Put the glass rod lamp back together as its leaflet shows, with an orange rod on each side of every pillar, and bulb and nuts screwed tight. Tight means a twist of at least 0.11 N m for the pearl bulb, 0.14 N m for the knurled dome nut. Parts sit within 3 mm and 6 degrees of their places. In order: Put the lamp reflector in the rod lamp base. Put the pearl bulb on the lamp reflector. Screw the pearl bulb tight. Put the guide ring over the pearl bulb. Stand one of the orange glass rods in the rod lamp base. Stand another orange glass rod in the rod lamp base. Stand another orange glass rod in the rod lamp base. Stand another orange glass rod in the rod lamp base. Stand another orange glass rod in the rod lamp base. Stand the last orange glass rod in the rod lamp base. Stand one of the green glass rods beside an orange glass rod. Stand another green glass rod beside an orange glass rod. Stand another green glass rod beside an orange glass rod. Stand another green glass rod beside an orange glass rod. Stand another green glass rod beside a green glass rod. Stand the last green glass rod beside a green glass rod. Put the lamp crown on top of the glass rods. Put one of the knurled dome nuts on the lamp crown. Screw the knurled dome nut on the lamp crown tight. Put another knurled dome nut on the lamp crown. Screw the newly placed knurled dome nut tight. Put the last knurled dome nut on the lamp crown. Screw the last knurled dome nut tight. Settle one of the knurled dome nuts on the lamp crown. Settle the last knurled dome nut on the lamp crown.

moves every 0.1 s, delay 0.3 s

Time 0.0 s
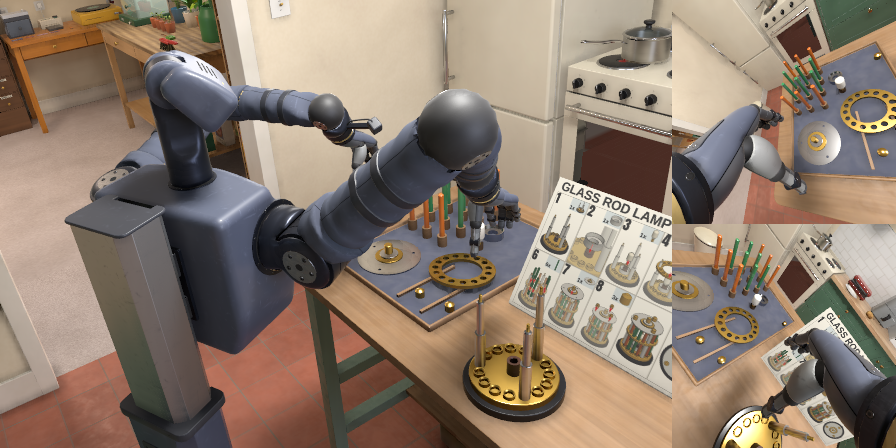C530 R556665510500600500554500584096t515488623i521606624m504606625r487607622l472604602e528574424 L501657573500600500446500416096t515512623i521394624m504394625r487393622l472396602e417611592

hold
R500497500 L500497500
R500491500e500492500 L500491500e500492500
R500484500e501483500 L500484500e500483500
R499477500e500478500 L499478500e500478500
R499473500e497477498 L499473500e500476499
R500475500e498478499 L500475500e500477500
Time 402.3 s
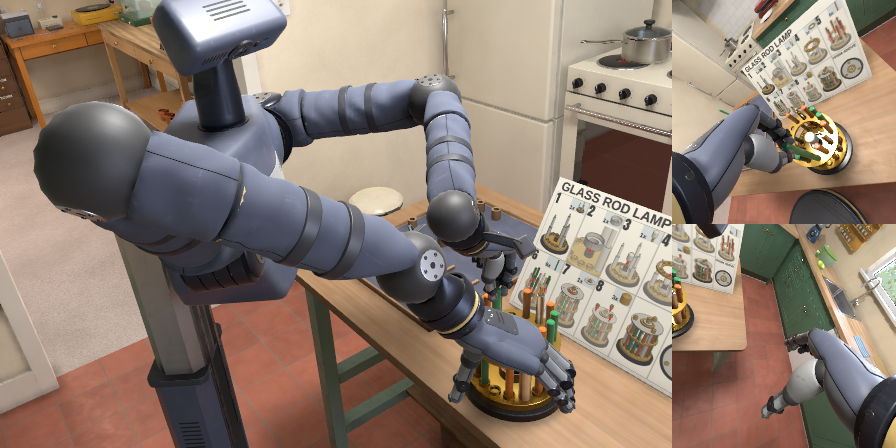C530 R534640384500600500600500496096t515488623i521606624m504606625r487607622l472604602e446548364 L549661459500600505432504427005t514466624i523446625m506446626r490457556l478458551e534597516

hold
hold
L500500501
hold
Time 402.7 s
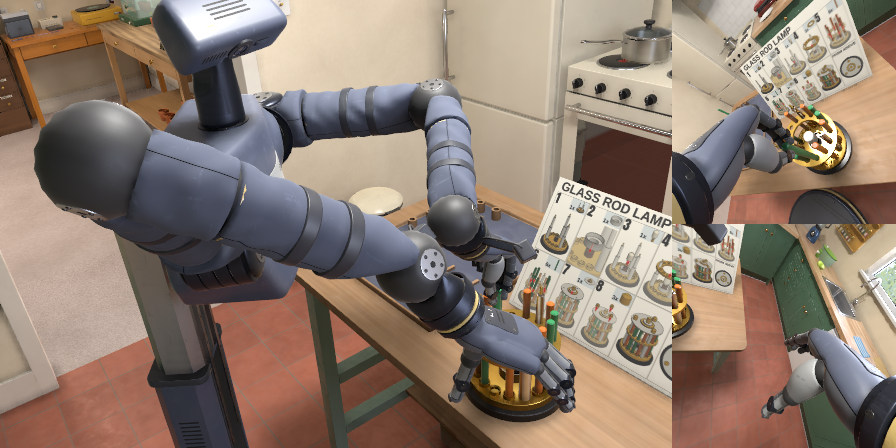C530 R534640384500600500600500496096t515488623i521606624m504606625r487607622l472604602e446548364 L549662459500600504432503427005t514466624i523446625m506446626r490457556l478458551e534599516

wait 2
L500505500
L500511501
L500515501e501516501
L500516500e501523502
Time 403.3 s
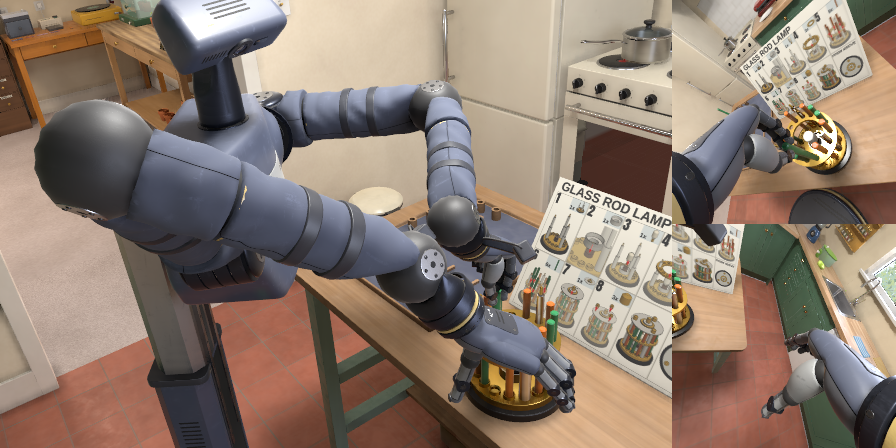C530 R534640384500600500600500496096t515488623i521606624m504606625r487607622l472604602e446548364 L549662459500600504432503427005t514466624i523446625m506446626r490457556l478458551e534600516

L500516500
L501515500
L500516501e499516501
Re501499499 L500516501e499523503
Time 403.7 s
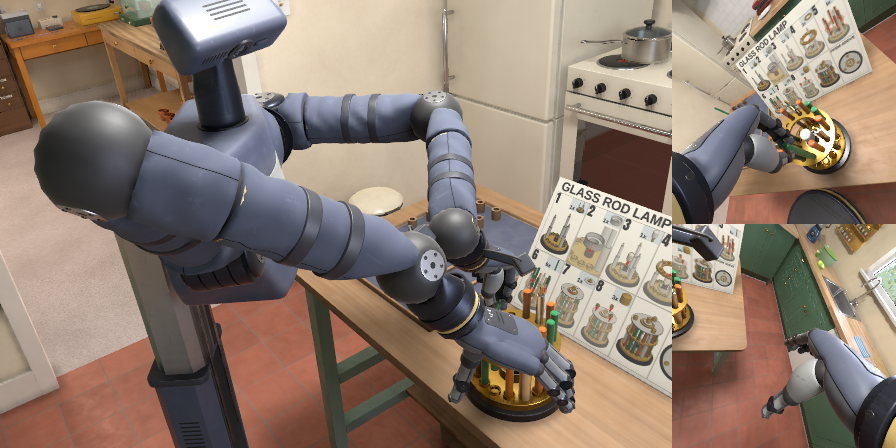C530 R534640384500600500600500496096t515488623i521606624m504606625r487607622l472604602e446548365 L549669459500600504432503427005t514466624i523446625m506446626r490457556l478458551e534607517

L500515501
L500512501
L500505500
hold
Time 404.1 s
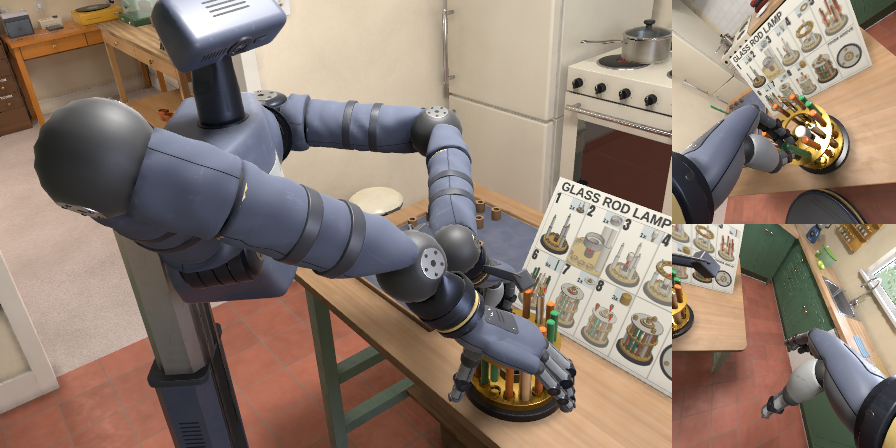C530 R534640384500600500600500496096t515488623i521606624m504606625r487607622l472604602e446547364 L549675459500600504432503427005t514466624i523446625m506446626r490457556l478458551e534613517

hold
hold
hold
L500501500499500499500
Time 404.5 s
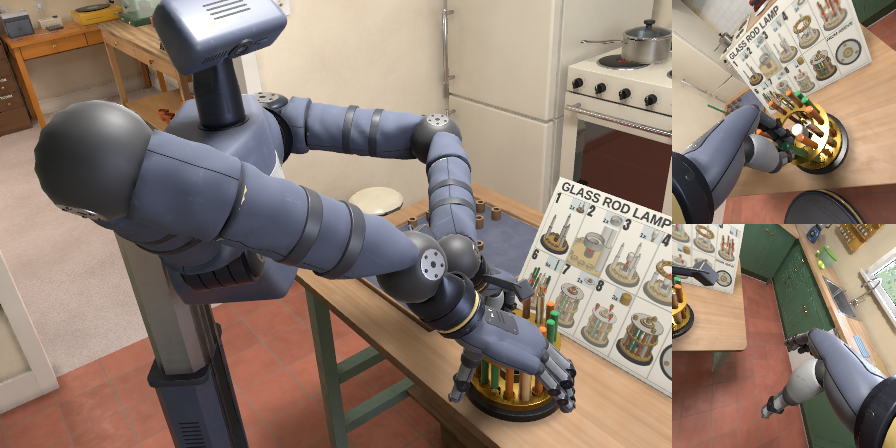C530 R534640384500600500600500496096t515488623i521606624m504606625r487607622l472604602e446548364 L550678460500600504432504427005t514466624i523446625m506446626r490457556l478458551e534615517

L500502501
L500503501e500507502
L500504501
L499504500e499511502
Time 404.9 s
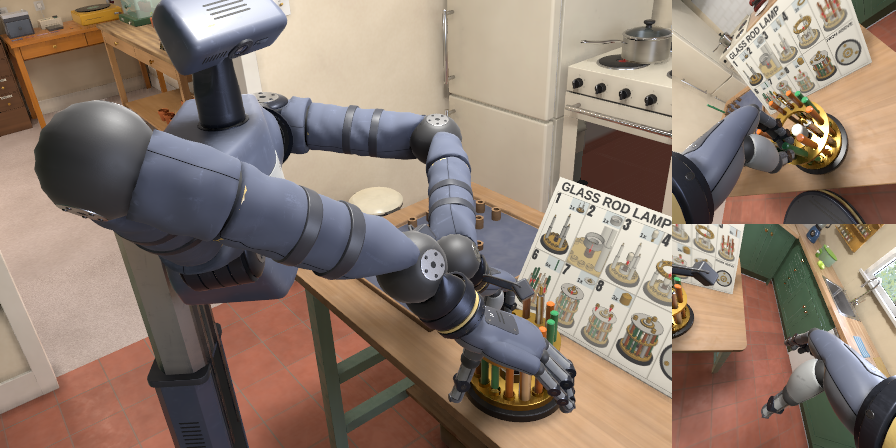C530 R534640384500600500600500496096t515488623i521606624m504606625r487607622l472604602e446548364 L550679459501600504432504427005t514466624i523446625m506446626r490457556l478458551e534615517

L499503500
L499503500
hold
hold
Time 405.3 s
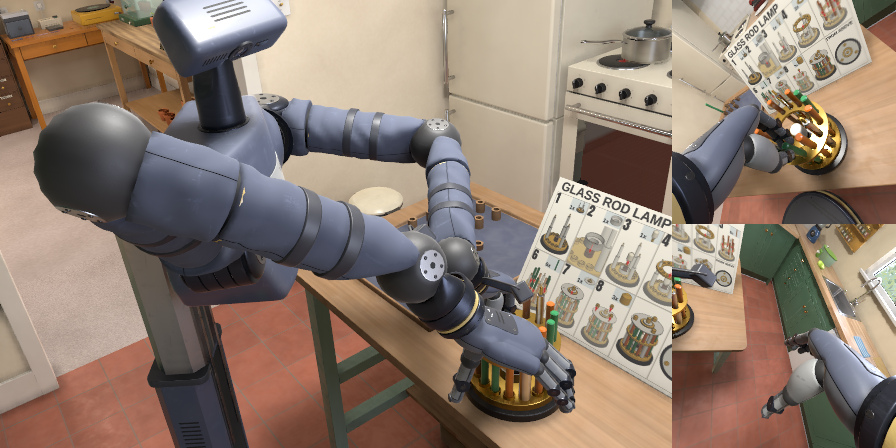C530 R534640384500600500600500496096t515488623i521606624m504606625r487607622l472604602e446548365 L550680460501600504432503427005t514466624i523446625m506446626r490457556l478458551e534618518

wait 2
Lt500495499i500502500m500503499
Lt500501500i500501500m500501500
Lt500502500i500499500m500498500
Lt500503500i500497500m500497500
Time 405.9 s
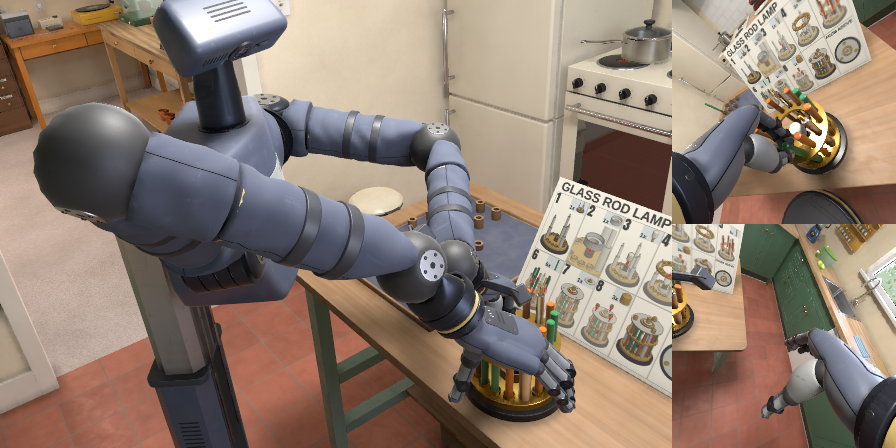C530 R534640384500600500600500496096t515488623i521606624m504606625r487607622l472604602e445548365 L549681460501600504432503427005t514466624i523446625m506446626r490457556l478458551e533620518

Lt500503500i500495500m500496500
Lt500507499i500488500m500489499r500501502l500501501
Lt500508499i500487499m500488499r500502506l500500503
Lt501505500i500490500r500502505l500501503
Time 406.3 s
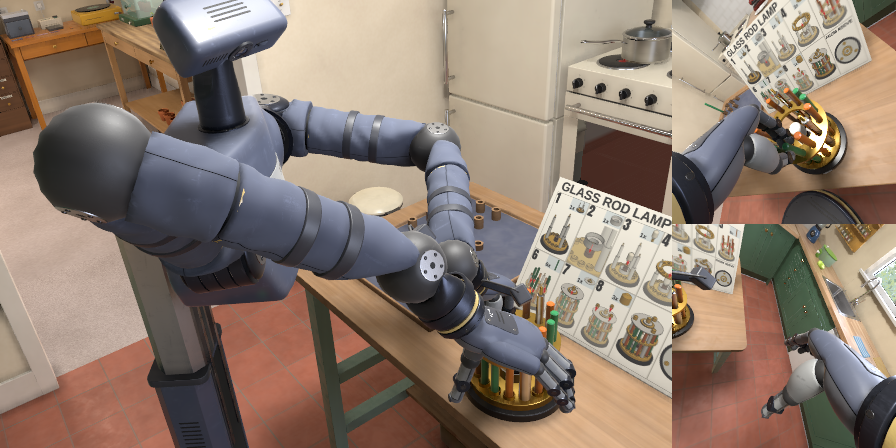C530 R534640384500600500600500496096t515488623i521606624m504606625r487607622l472604602e445548365 L549681460501600504432504427010t514469625i524444626m506443626r490457556l478458551e533619518

Ll501502506
Lr500500502
Lr500500502l500500503
Lr500500502l500500502
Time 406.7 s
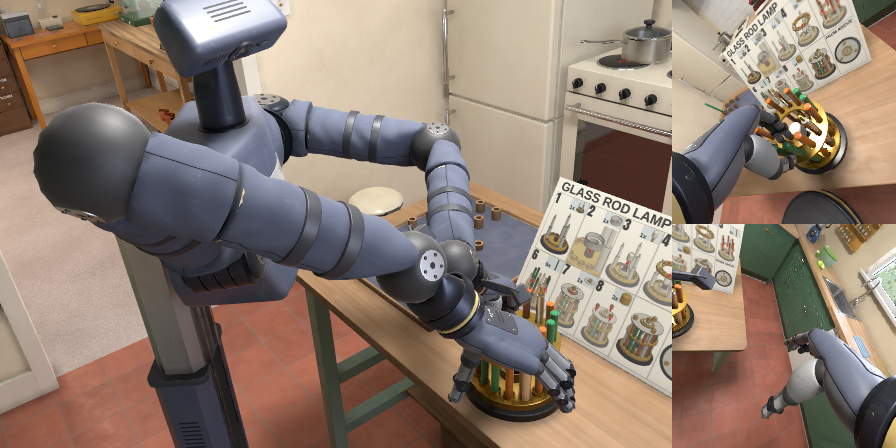C530 R534640384500600500600500496096t515488623i521606624m504606625r487607622l472604602e445548365 L549681460501600504432503427030t515476624i524431625m506431625r490459561l478459554e533619518

Lr500500502
Lr500500502
Lr500500502l501500501
Lr500500502
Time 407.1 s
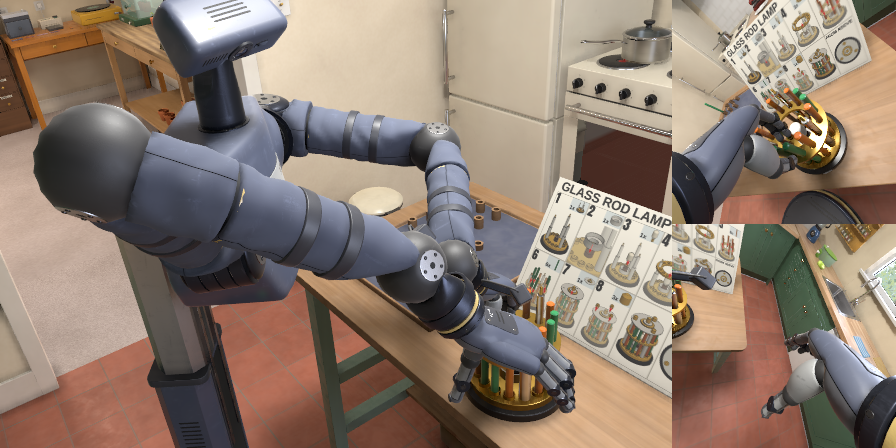C530 R534640384500600500600500496096t515488623i521606624m504606625r487607622l472604602e445548365 L549681460501600504432504427030t515476625i524431626m506431625r490460563l478460558e533619518

hold
hold
L500493500t500501500i500499500m500499500
L500487500
L499483501
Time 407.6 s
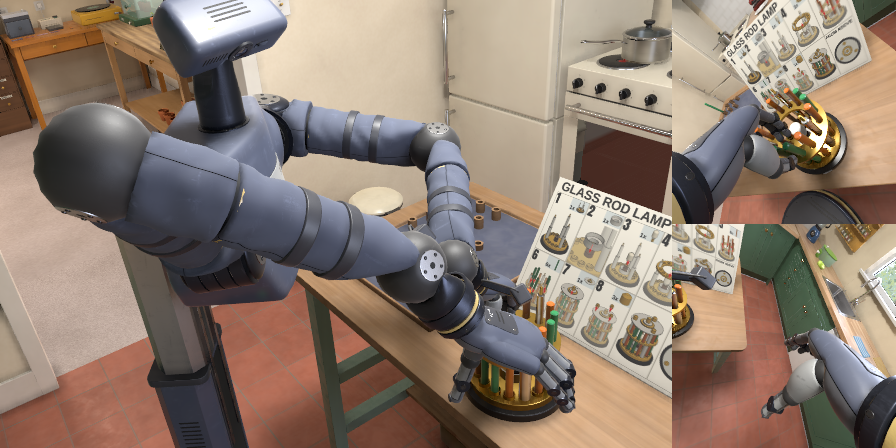C530 R534640384500600500600500496096t515488623i521606624m504606625r487607622l472604602e445548365 L549681460501600504432503427030t515476625i524431626m506431625r490460565l479461559e533619518

L499481501
L500479501
L500478502e502481502
L501479509500499500500e503477508
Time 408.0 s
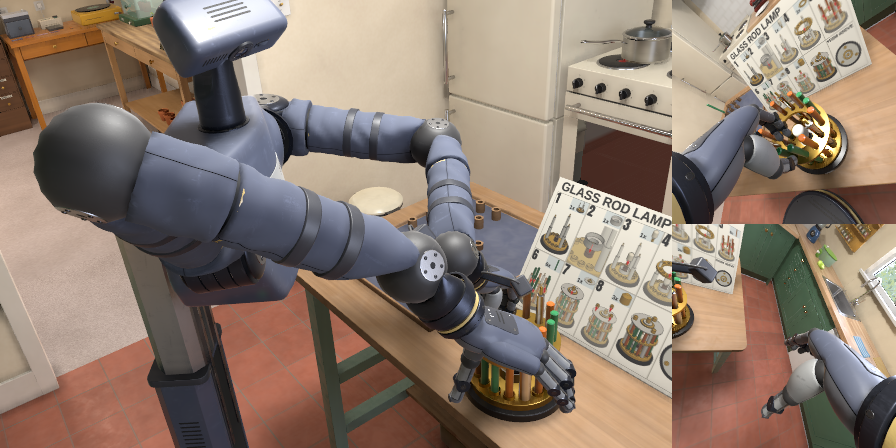C530 R534640384500600500600500496096t515488623i521606624m504606625r487607622l472604602e445548365 L549675460501600504432504427032t515477625i524430626m506430625r490460566l479461559e534616518

Re501499499 L502483517
L502490525500499500500e505484523
L502495531500499500500e504476526
L501498537500498500500e502468529
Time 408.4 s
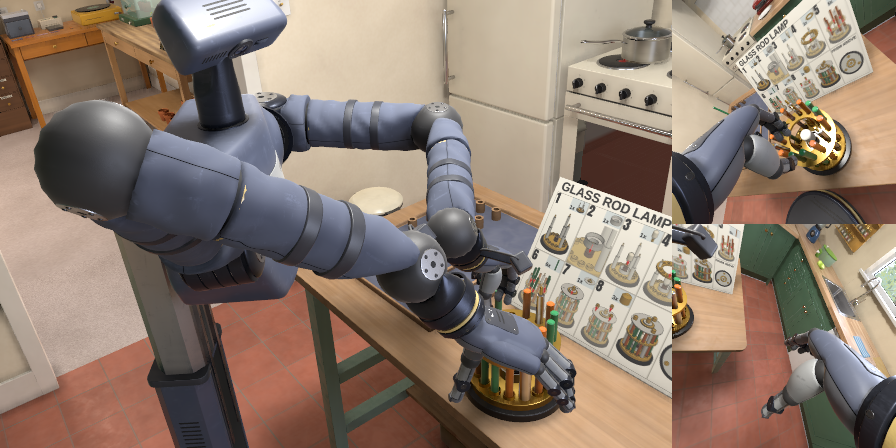C530 R534640384500600500600500496096t515488623i521606624m504606625r487607622l472604602e446548364 L549666462502600503433504426032t515477625i524430626m506430625r490460566l479461559e535608522

L500502541e500465531
L502502543500498501500e497464533
L504503545500498501500
L503503546500498501500e494482538
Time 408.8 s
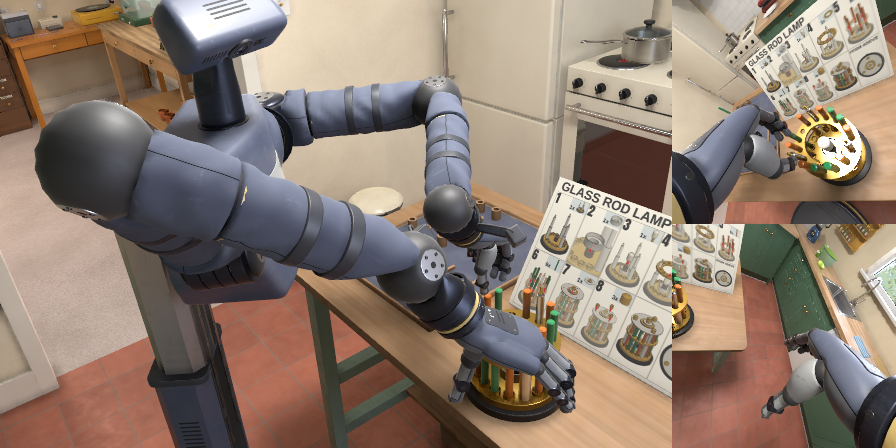C530 R534641384500600500600500496096t515488623i521606624m504606625r487607622l472604602e446548364 L550665477502600503434504425032t515477625i524430626m506430625r490460566l479461559e536596535

L503502546500498500500e492480536
L504502545500498500500
L504502545500498500500
L505501546500498500500
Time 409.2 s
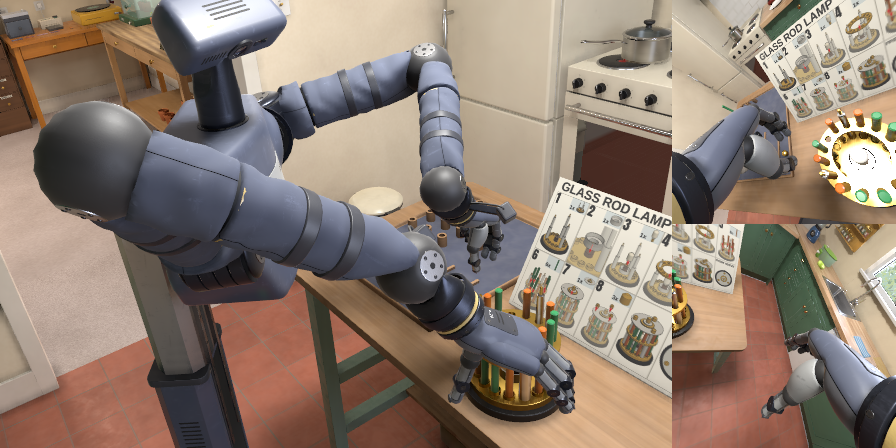C530 R534640384500600500600500496096t515488623i521606624m504606625r487607622l472604602e446548364 L550666494501600503436503423032t515477625i524430626m506430625r490460566l479461559e534588547

L506501547500498501500
L505502548500498500500
L504502548500498500500
L503502548500498500500
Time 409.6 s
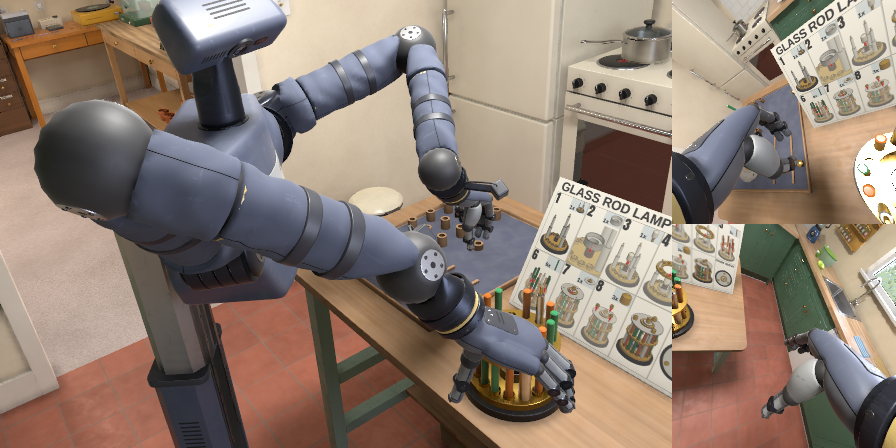C530 R534640384500600500600500496096t515488623i521606624m504606625r487607622l472604602e446548364 L552666514501600502438502422032t515477625i524430626m506430625r490460566l479461559e529585565

L503503548500498500500
L504503546500498500500
L505502545500498500500e470513536
L506501545500498500500e468517535
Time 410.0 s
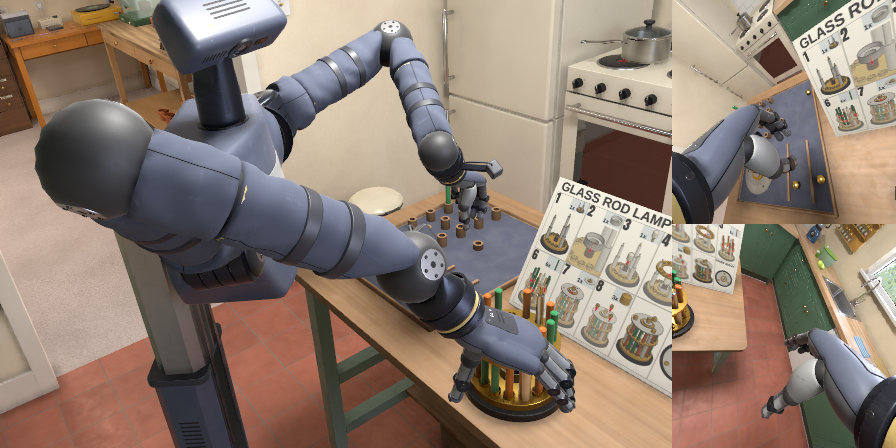C530 R534640384500600500600500496096t515488623i521606624m504606625r487607622l472604602e446548364 L553667537501600501441502420032t515477625i524430626m506430625r490460566l479461559e516586588

L505501545500497500500e467520532
L503501545
L502501546500498499500
L501501547500498499500
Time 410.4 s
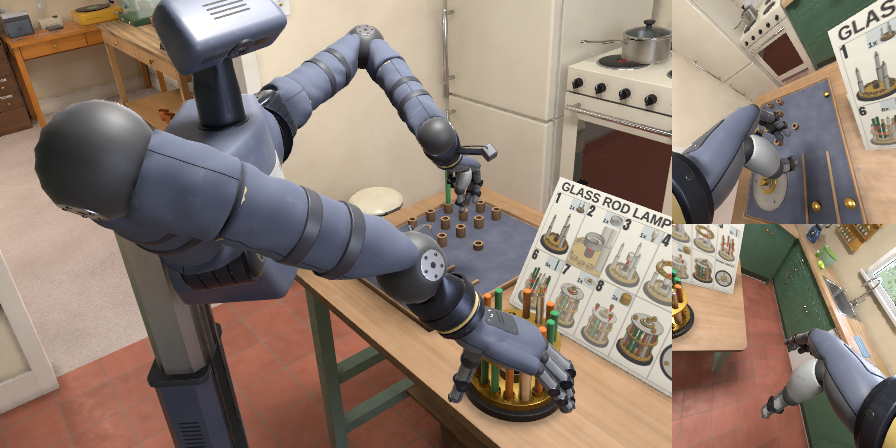C530 R534640384500600500600500496096t515488623i521606624m504606625r487607622l472604602e446548364 L555668557500600501443501418032t515477625i524430626m506430625r490460566l479461559e501593603

L502502547500498500500e465516519
L502502547500498500500
L502501547501498500500
L504500546500498499500
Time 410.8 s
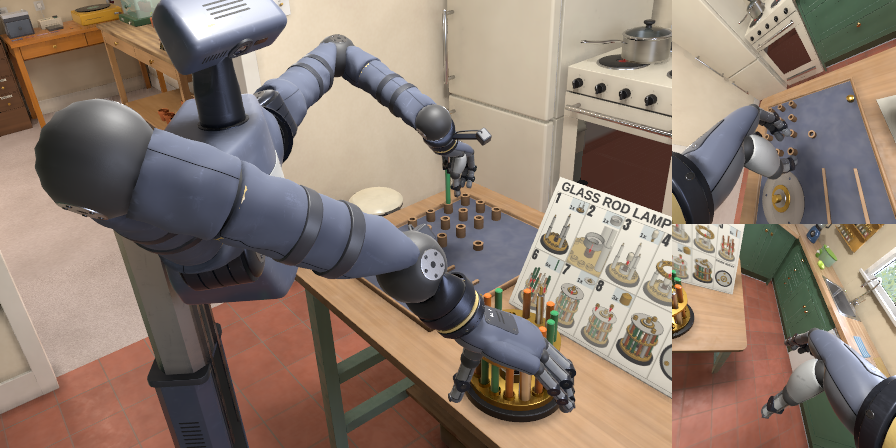C530 R534640384500600500600500496096t515488623i521606624m504606625r487607622l472604602e446548364 L555669575500600500445501416032t515477625i524430626m506430625r490460566l479461559e489596610

L504502546500498500500
L504503546500498500500
L503505545500498500500
L503506545500498499500
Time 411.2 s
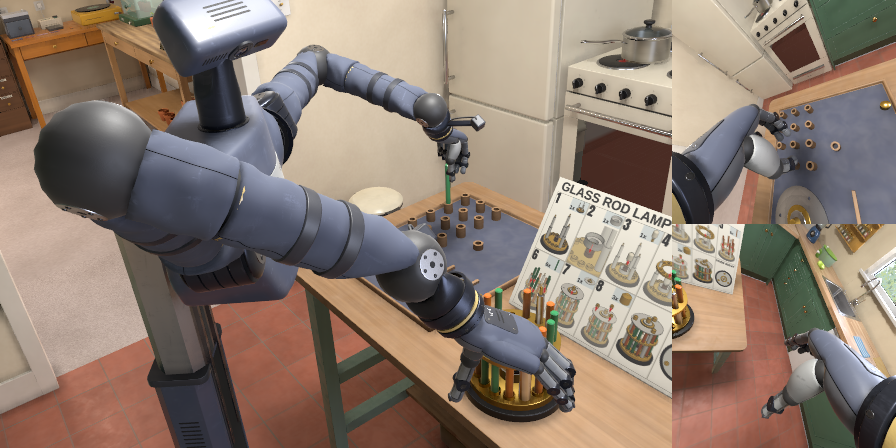C530 R534640384500600500600500496096t515488623i521606624m504606625r487607622l472604602e446548365 L556670596500600500448500415032t515477625i524430626m506430625r490460566l479461559e476602616

L503505545500498499500
L503502543500498500500
L503500541501498500500
L502503537501498499500
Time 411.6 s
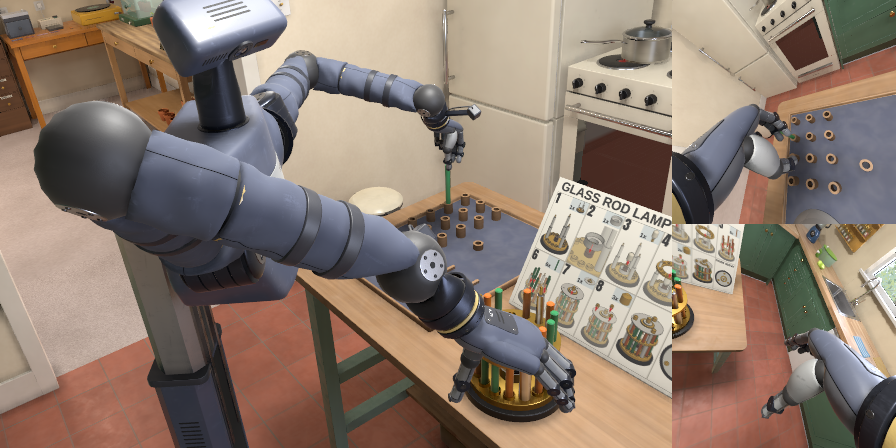C530 R534640384500600500600500496096t515488623i521606624m504606625r487607622l472604602e446548365 L557672618500600500450500413032t515477625i524430626m506430625r490460566l479461559e468605618

L502508531
L501515525500499500500
L500522519500499500500
L500525510
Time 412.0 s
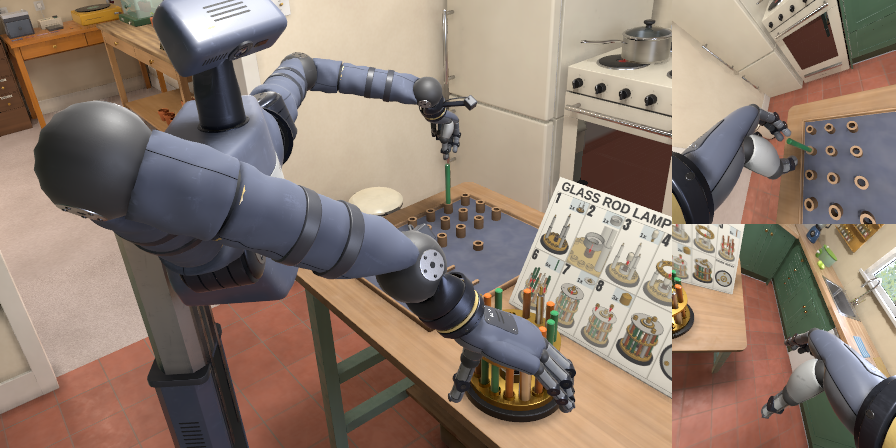C530 R534640384500600500600500496096t515488623i521606624m504606625r487607622l472604602e446548365 L558673635500600500453500412032t515477625i524430626m506430625r490460566l479461559e467606618

L500524502
L500519499
L499513499
L500507499
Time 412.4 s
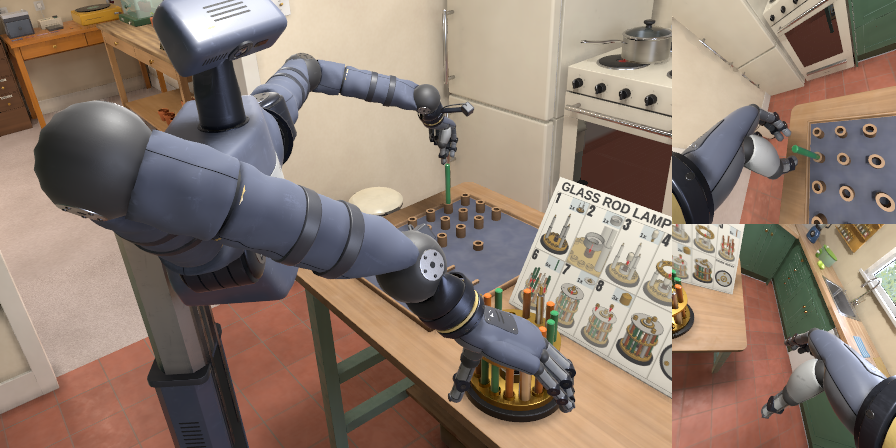C530 R534640384500600500600500496096t515488623i521606624m504606625r487607622l472604602e446548365 L558683642500600499454499411032t515477625i524430626m506430625r490460566l479461559e471606617

hold
hold
hold
hold
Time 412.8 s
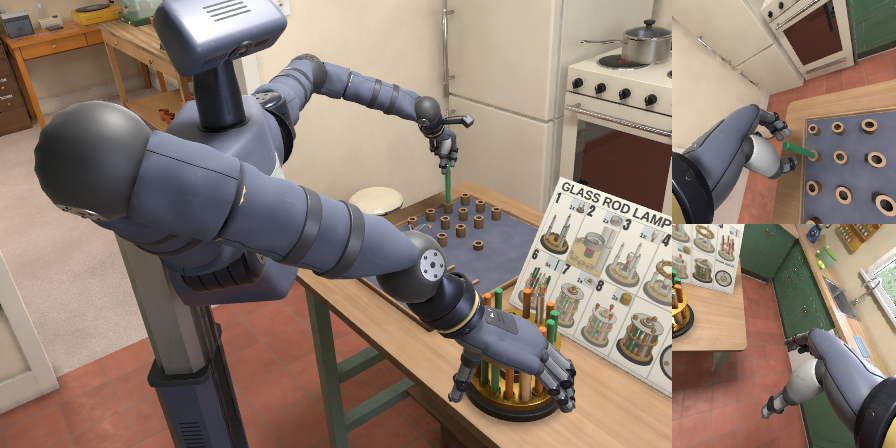C530 R534640384500600500600500496096t515488623i521606624m504606625r487607622l472604602e446548365 L558688642500600500454500411032t515477625i524430626m506430625r490460566l479461559e472607617

Lt500494500i500506500m500505500
hold
Li500507500m500505500
Lt500495500i500507500m500505500
Lt500496500i500507500m500505500
Lt500496500i500507500m500505500
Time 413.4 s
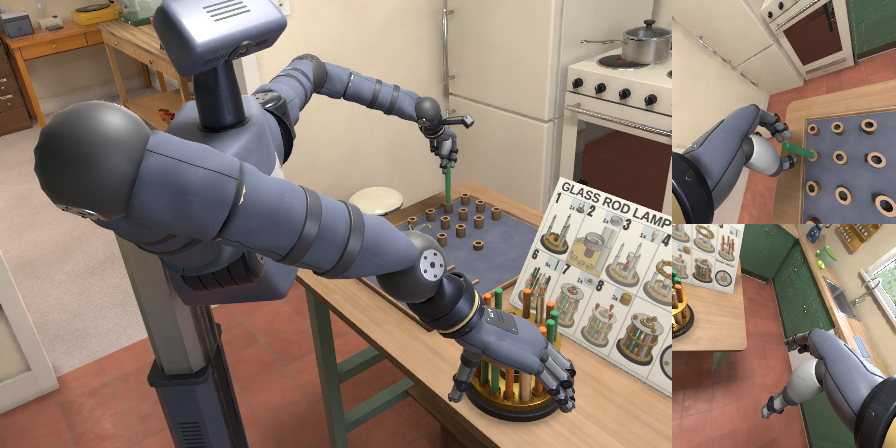C530 R534640384500600500600500496096t515488623i521606624m504606625r487607622l472604602e446548365 L558688642500600500454500411023t515472625i524435626m506434625r490460566l479461559e472607617

Lt500495500i500507500m500505500
Lt500495500i500507500m500505500
Lt500499500i500503499m500505500
Lm500505500
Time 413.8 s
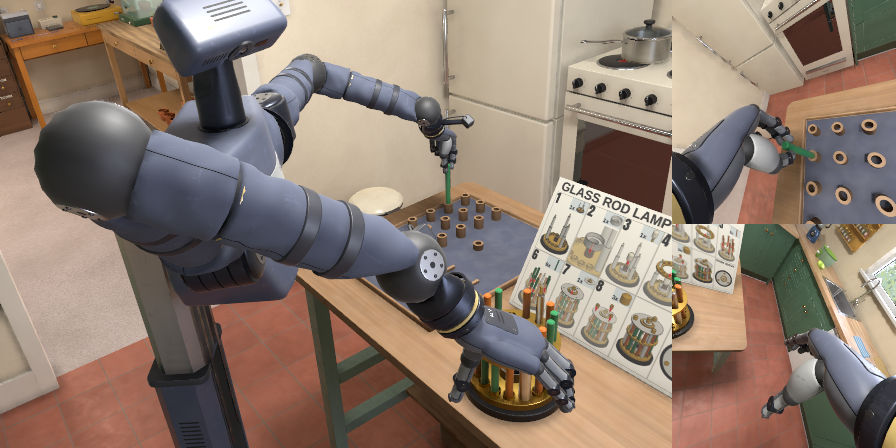C530 R534640384500600500600500496096t515488623i521606624m504606625r487607622l472604602e446548365 L558688642500600500454500411011t515467625i524443626m506440625r490460566l479461559e472607617

Lt500500499m500506499
Lt501494498i499505499m500501499
Lt501488497i499507498m500501498r500500499l500500499
Lt501486496m500502498r500500497l500500497
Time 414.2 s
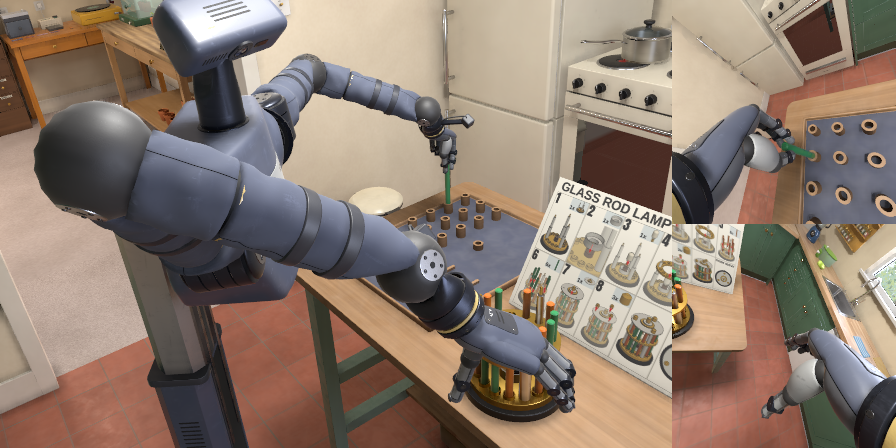C530 R534640384500600500600500496096t515488623i521606624m504606625r487607622l472604602e446548365 L558688642500600500454500411008t515468625i524445626m506445626r490460566l479461559e472607617

Li498506498
Lt502489497m500505498r500500497
Li498506498r500500497l501500498
Li498507498l501499498
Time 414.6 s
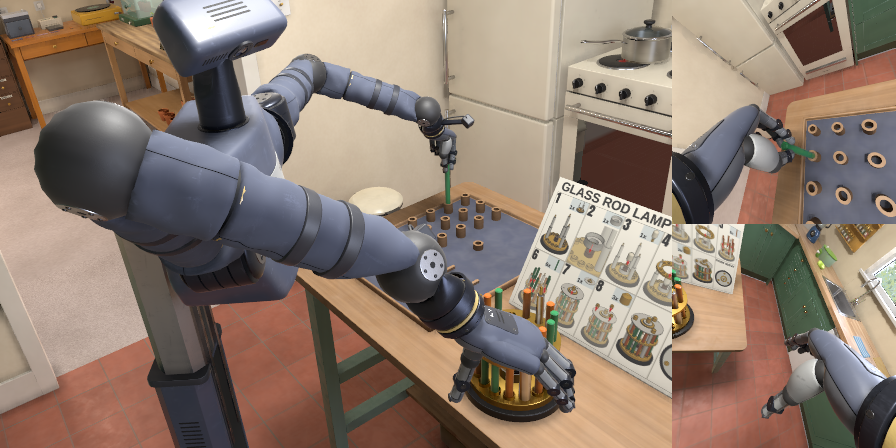C530 R534640384500600500600500496096t515488623i521606624m504606625r487607622l472604602e446548365 L558688642500600500454500411005t514465624i525447626m507444625r490460563l479460557e472607617

Lm499505498r500500497l500499498
Lt503488497r500500497l500500498
Ll500500498
L500500500i498507497r500499497l500500498
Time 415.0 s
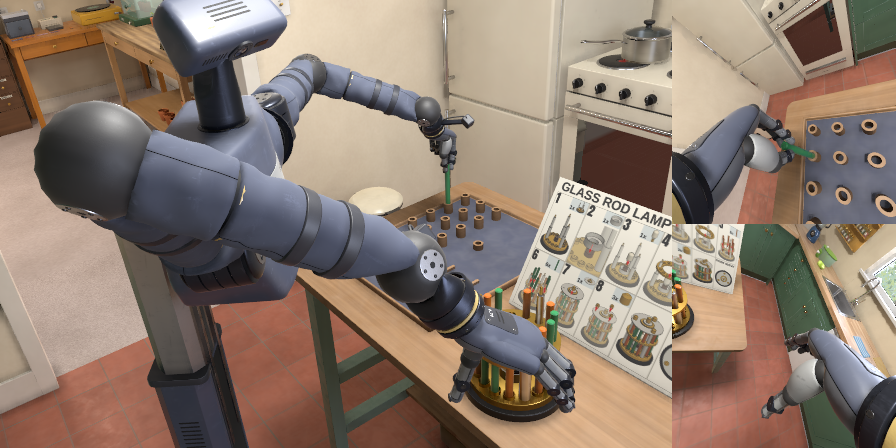C530 R534640384500600500600500496096t515488623i521606624m504606625r487607622l472604602e446548365 L558688642500600500454500411005t514466624i524446626m507444625r490460561l479460555e472607617

L500499500l500499498
L500493500
L501486500
L501481500r499499499l500499499
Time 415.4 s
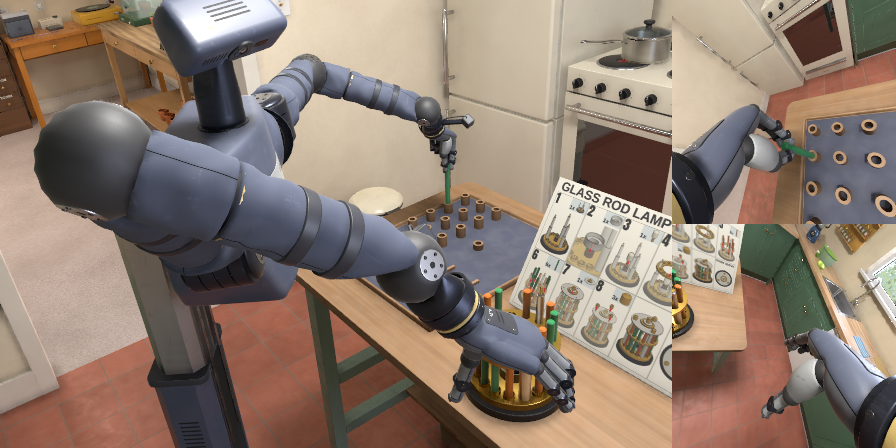C530 R534640384500600500600500496096t515488623i521606624m504606625r487607622l472604602e446548365 L558688642500600500454500411005t514466625i524447626m506444625r491459557l479460552e472607617

L501479500t503487496m500506497
L500478500t503486496i498508497r499498499
L500478498
L500479493
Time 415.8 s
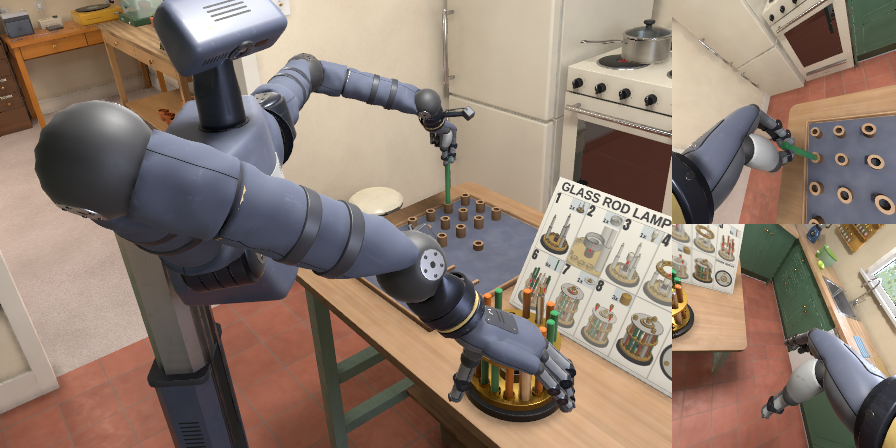C530 R534640384500600500600500496096t515488623i521606624m504606625r487607622l472604602e446548365 L558681642500600500454500411005t514465625i524446626m506444625r490458556l478458551e470606617

L500479487500499500500t503486495
L500483481
L500487475500499500500
L500489469500498500500
